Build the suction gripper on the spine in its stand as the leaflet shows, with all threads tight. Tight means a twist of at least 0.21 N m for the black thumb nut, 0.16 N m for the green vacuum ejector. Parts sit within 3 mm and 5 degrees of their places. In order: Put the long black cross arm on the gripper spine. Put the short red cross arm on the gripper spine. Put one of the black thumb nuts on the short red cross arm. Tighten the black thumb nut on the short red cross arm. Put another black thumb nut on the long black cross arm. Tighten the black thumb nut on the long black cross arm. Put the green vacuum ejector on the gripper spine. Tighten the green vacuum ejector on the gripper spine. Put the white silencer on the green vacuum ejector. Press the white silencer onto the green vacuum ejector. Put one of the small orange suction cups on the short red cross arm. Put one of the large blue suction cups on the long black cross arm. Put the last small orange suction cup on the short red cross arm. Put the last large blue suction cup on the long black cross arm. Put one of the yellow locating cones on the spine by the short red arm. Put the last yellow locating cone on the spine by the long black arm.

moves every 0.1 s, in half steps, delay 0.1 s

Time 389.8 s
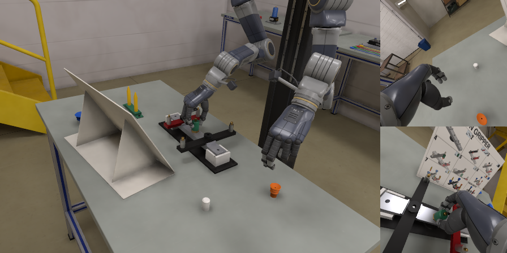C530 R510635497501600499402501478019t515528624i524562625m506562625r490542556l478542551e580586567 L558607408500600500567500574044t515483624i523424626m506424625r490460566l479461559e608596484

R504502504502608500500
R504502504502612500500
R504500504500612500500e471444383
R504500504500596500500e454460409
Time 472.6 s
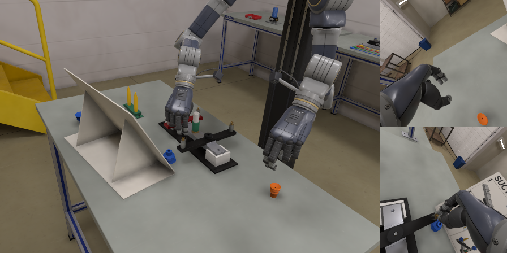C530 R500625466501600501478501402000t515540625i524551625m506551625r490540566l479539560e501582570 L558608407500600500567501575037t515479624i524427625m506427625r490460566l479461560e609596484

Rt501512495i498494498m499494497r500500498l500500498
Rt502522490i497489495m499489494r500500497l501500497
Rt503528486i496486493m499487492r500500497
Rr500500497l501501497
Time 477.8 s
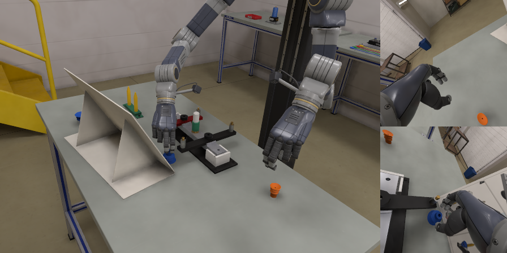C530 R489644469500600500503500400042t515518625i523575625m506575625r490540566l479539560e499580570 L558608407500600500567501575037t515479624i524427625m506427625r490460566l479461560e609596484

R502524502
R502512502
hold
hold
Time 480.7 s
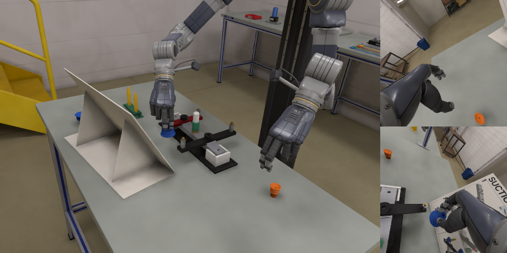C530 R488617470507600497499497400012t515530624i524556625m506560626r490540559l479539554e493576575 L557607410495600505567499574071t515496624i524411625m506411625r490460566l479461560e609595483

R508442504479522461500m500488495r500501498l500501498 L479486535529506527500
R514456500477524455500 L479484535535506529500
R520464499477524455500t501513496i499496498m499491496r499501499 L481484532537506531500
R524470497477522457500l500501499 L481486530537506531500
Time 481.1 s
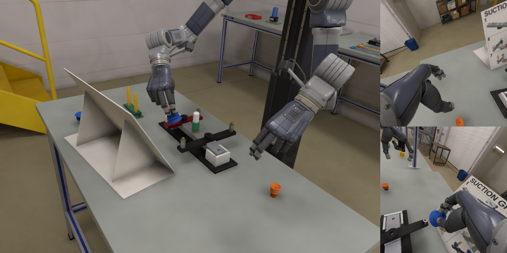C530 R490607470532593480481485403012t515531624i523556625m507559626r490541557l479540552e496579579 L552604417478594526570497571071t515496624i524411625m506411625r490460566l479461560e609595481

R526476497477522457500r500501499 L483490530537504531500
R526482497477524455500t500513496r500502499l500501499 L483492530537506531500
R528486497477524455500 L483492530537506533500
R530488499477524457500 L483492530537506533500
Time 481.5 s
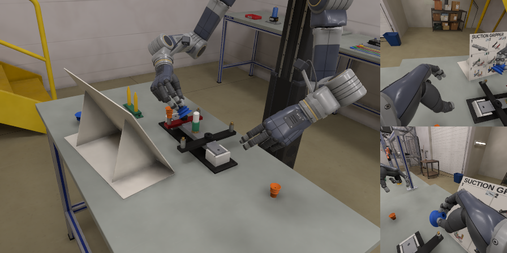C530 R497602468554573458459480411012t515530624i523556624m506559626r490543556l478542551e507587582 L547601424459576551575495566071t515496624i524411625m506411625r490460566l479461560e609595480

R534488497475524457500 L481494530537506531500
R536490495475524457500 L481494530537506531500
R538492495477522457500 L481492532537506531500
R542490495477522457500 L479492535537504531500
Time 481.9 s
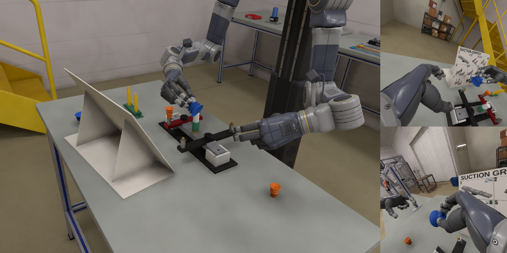C530 R504599466564544437437482424012t515530624i523556624m506559626r490543556l478542551e524594585 L542599430447547571579496562071t515496624i524411625m506411625r490460566l479461560e608595481

R546490493477522457500 L477494537535504531500
R548492493477522459500 L475494539535506531500
R548490491479522461500 L473492539533506527500
R542490493485516472500 L477492535523504521500
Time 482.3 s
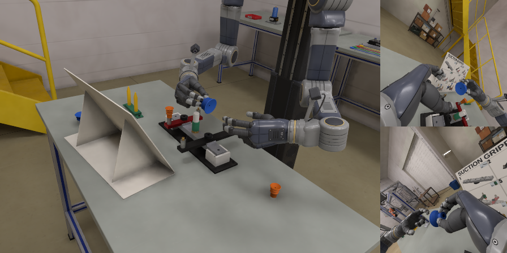C530 R515595463560509420420495440012t515530624i523556624m506559626r490543556l478542551e546596586 L536596440443509582582499557071t515496624i524411625m506411625r490460566l479461560e606596487

R532492495490510482500 L485492526516502512500
R516496498494504490500 L492494516508500506500
hold
hold
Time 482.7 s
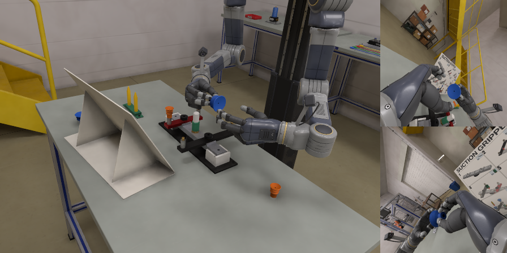C530 R519594462556500417417500444012t515530624i523556624m506559626r490543556l478542551e551596586 L533594443444500583583500556071t515496624i524411625m506411625r490460566l479461560e606596489

hold
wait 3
L500500504
L498500506
hold
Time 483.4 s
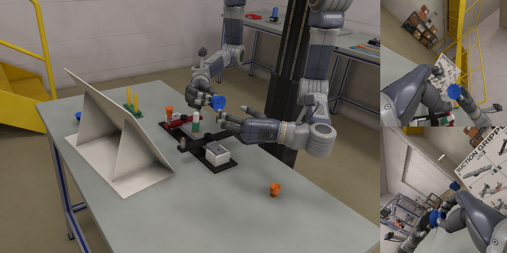C530 R519594462557500418418500443012t515530624i523556624m506559626r490543556l478542551e550596586 L533595443443500582582500557071t515496624i524411625m506411625r490460566l479461560e605596489

hold
L502498502
hold
Rt499513496i499496499m500490495 L498496510498498500500
L489496524494496498500
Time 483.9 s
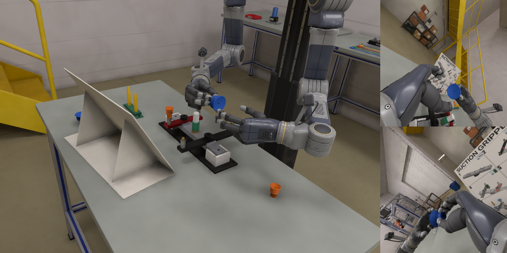C530 R519594462557500418418500443012t515530624i523556624m506559626r490543556l478542551e550596586 L533594444443500582582500557071t515496624i524411625m506411625r490460566l479461560e605596490

L483496538492496496500
L481494544492494494500
L481496542
L483500536498498498500
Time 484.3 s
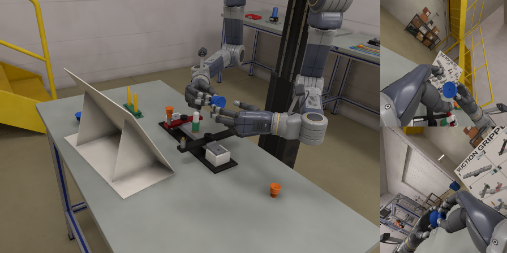C530 R519594462557500418418500443012t514530624i523556625m506559626r490543556l478542551e550596586 L529594451440506580580500560071t515496624i524411625m506411625r490460566l479461560e604597497

L483502528
L485502522
L490502516
hold
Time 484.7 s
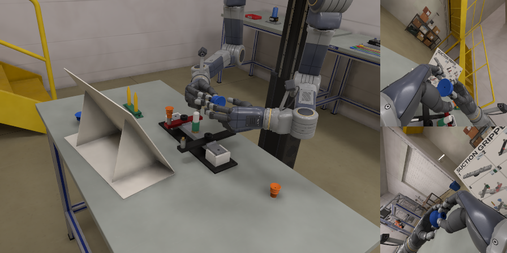C530 R519594462557500418418500443012t514530624i523556625m506559626r490543556l478542551e550596586 L525595456440507580580500560071t515496624i524411625m506411625r490460566l479461560e604596503

hold
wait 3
L502498500
hold
hold
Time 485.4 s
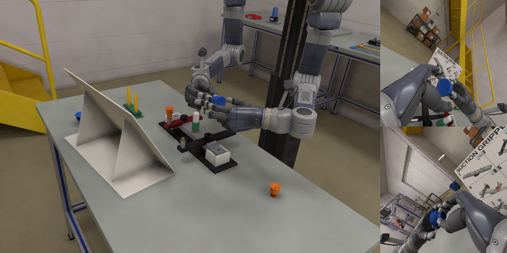C530 R519594462557500418418500443012t514530624i523556625m506559626r490543556l478542551e550596586 L525595456440507580580500560071t515496624i524411625m506411625r490460566l479461560e604596503

hold
Rt501514496 Lt500493500i500505500m500505500
hold
Lt500494500i500505500m500505500
Lt500495500i500505500m500505500
Lt500496500i500505500m500505500
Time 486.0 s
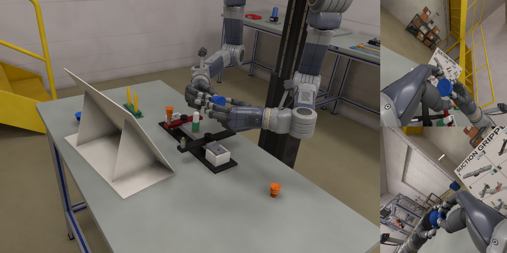C530 R519594462557500418418500443012t514530624i523556625m506559626r490543556l478542551e550596586 L525595456440507580580500560058t515489624i524417625m506416625r490460566l479461560e604596503

Lt500496500i500505500m500505500
Lt500496500i500505500m500505500
Lt500496500i500505500m500505500
Lt500496500i500505500m500505500
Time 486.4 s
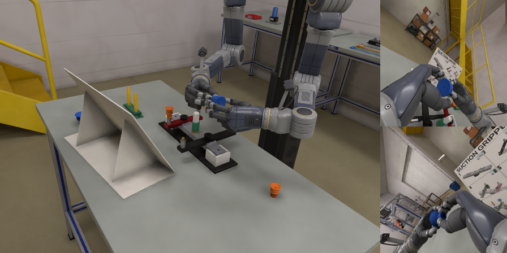C530 R519594462557500418418500443012t514530624i523556625m506559626r490543556l478542551e550596586 L525595456440507580580500560046t515484624i524423625m506423625r490460566l479461560e604596503

Lt500496500i500505500m500502500
Lt500496500i500501500m500499500
Lt500496500
Lt501500500i499502500m500501500
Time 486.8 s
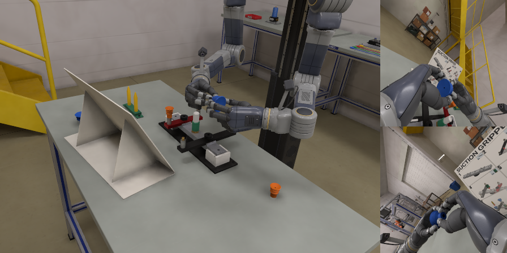C530 R519594462557500418418500443012t514530624i523556625m506559626r490543556l478542551e550596586 L525595456440507580580500560041t515480624i524426626m506424625r490460566l479461560e604596503

Lt501491498i499509498m500507498r500500499l500500499
Lt502479495i498514497m500512497r500500497l501500497
Lt502472492i498517496m499514496
Lt502476494i498514497m500512497r500500497l501499497
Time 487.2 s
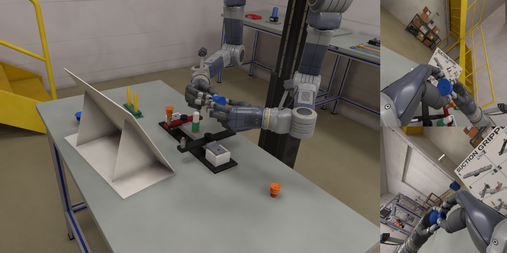C530 R519594462557500418418500443012t514530624i523556625m506559626r490543556l478542551e550596586 L525595456440507580580500560037t515478624i524427625m506426625r490460564l479461558e604596503

Lt501482496i499511498m500508498r500500497l501500497
Ll500500498
Lr500500497l500500498
Ll500500498
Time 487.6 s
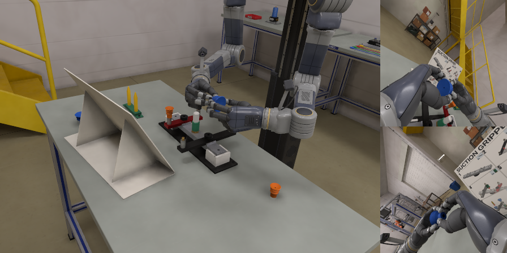C530 R519594462557500418418500443012t514530624i523556625m506559626r490543556l478542551e550596586 L525595456440507580580500560036t515478624i524428625m506426625r490460560l479461554e604596503

Rt501507498i500498499m500495498 Lr500499497l500499498
Rt501500500i500500501m500499500
R502498504t500499500i500502500m500502500
Rt500498500i500503500m500503500 Lr500499499l500499499
Rt500497500i500504500m500504500
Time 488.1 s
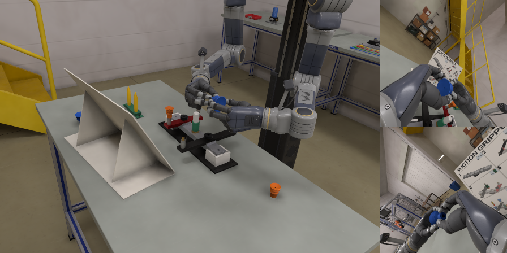C530 R519594462557500417417500443016t514528624i523557625m506561626r490543556l478542551e551596586 L525595456440507580580500560036t515478624i524428625m506426625r490459557l479460552e604596503

Rt500493500i500510500m500509499r500499502l500499501
Rt500493500i500512500m500510499r500497503l501497503 Lr499499499l500499499
Rt500496500i500510500r500499505l501498505
Rt501499500r500499504
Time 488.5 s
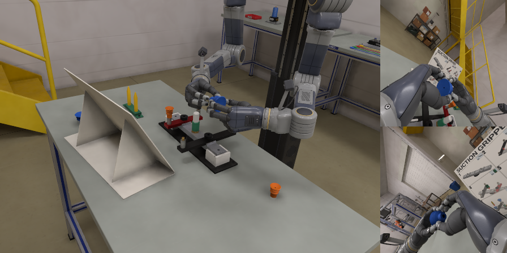C530 R519594462557500417417500443033t514521624i523569625m506571625r490541558l478539553e551596586 L525595456440507580580500560036t515478624i524428625m506426625r490458556l478458551e604596503

Rl500500502
R500500502i500501500r500500502l500501503
R500500504r500500502
Rr500500502l500500502
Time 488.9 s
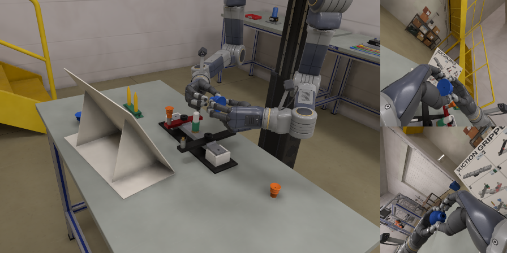C530 R519594462557500418418500443036t515521624i523572625m506573625r490541563l478540558e551596586 L525595456440507580580500560036t515478624i524428625m506426625r490458556l478458551e604596503

R500498504r500500502l500500501
R494498514r500500502
R481498530r500500502l501500501
R469500549
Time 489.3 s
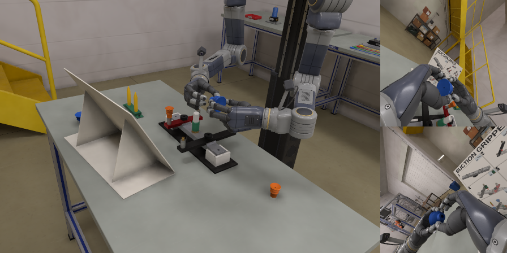C530 R517594465557500417417500443036t515521624i523572625m506573625r490541565l478540559e554596586 L525595456440507580580500560036t515478624i524428625m506426625r490458556l478458551e604596503

R458500565502500502500
R454498575508502504500l500499500 L496500504494502500500
R454498577516502508500e532492485 L486504508486506498500
R450498579522502511500 L478506509474510493500
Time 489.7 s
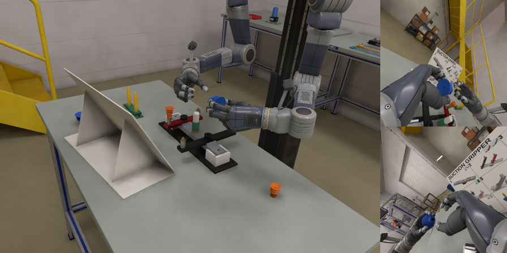C530 R507594480555507417417501445036t515521624i523572625m506573625r490541566l479539559e562594584 L524595456442511581581502558036t515478624i524428625m506426625r490458556l478458551e604596501

R446500585528502513500 L472508513462516491500
R444502589532504517500 L468508513456518489500t502479494i498512497m500510497r500499500
R442500590536504519500 L468508515454518489500t502480495m500509498
R446500591540504519500 L472506515452518489500t502477494i498513497m500510497e507498454
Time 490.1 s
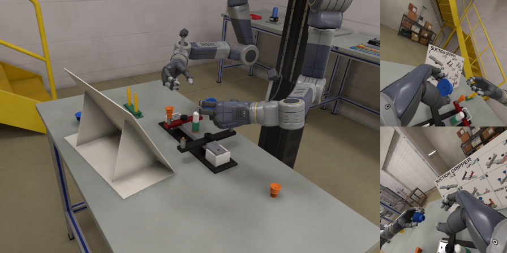C530 R494596498550532420415503448036t515521624i523572625m506573625r490541566l479539559e562594582 L517598459454540579588511545036t515478624i524428625m506426625r490457556l478458551e605596493

R446500591541506521500 L474506515452520489500t503474492i498514496m500512496
R448498591543506523500 L476506515452518489500t503473492i498515496m500513496
R448496589545504523500 L476506517452520489500t502481495i498511498m500509498
R446496589545504521500 L476506515452520489500t502479494i498512497
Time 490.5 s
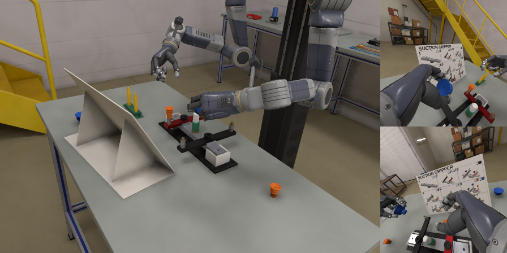C530 R482597518539563433412505453036t515521624i523572625m506573625r490541566l479539559e554596582 L512601461471570565595515526036t515478624i524428625m506427625r490457556l478458551e606595482

R446496589545506523500 L474506515452518489500t502482496i499511498m500508498
R448496587545506523500 L474508517452518489500t502479494i499513497m500510497
R448500585545506521500 L476510517452518489500t502482496i499511498m500509498
R448504587543506521500 L476514517452520489500
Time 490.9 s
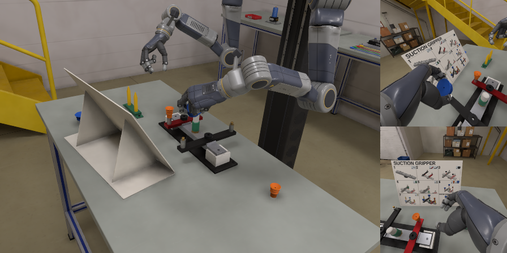C530 R471598535526585453409505459036t515521624i523572625m506573625r490541566l479539559e546596583 L507604463484589542599513509036t515478624i525428625m506426625r490457556l478458551e604594475

R448508589541504521500 L473518519452520489500
R448508589540504519500 L473524519454518489500
R448506587536506517500 L478532517458516491500
R448504585532504517500 L486538514468512493500t502481495m500508497
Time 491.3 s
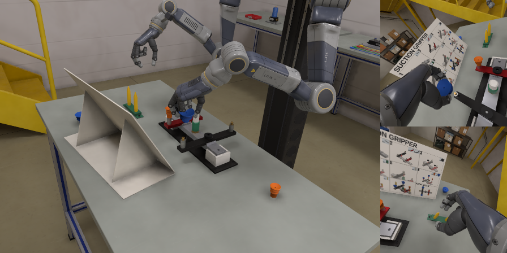C530 R457600558509598483407503464036t515521624i523572625m506573625r490541566l479539559e537596585 L501610466498600507599502490036t515478624i525428625m506427625r490457556l478458551e598591466

R450502581528502515500e472496517 L496540508
R458500567520504511500 L500530504496502500500
R471500549514502506500 L504516502
R483500528508500504500 L504502500
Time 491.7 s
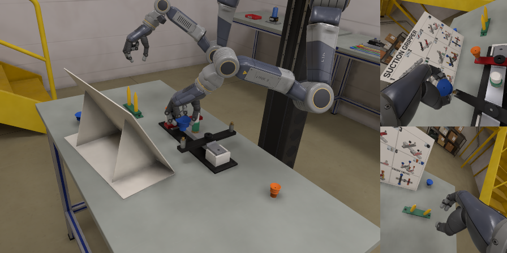C530 R447601572501600497406500466036t515521624i523572625m506573625r490541566l479539559e532595587 L500617467500600500599500487036t515478624i525428625m506426625r490457556l478458551e598591467

R494500512
hold
hold
hold
hold
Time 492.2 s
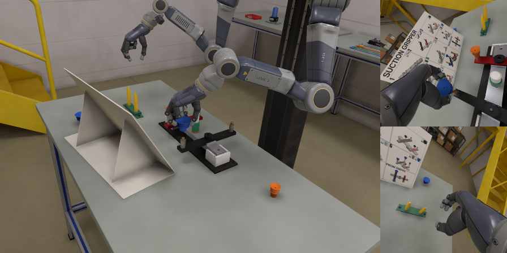C530 R445601574500600500406500466036t515521624i523572625m506573625r490541566l479539559e531595588 L500617467500600500599500487036t515478624i525428625m506426625r490457556l478458551e598592468

R504498498
hold
R504500498
hold
hold
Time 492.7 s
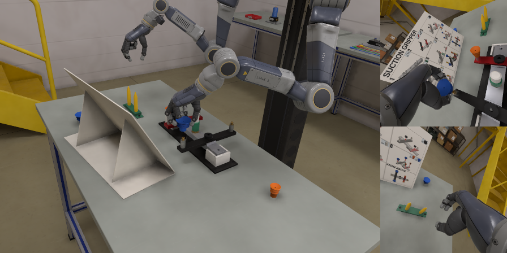C530 R445601574500600500406500466036t515521624i523572625m506573625r490541566l479539559e531595587 L500617467500600500599500487036t515478624i525428625m506426625r490457556l478458551e598592468

R502498500
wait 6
L502514498498500500500
L504528498496500498500
L504530500
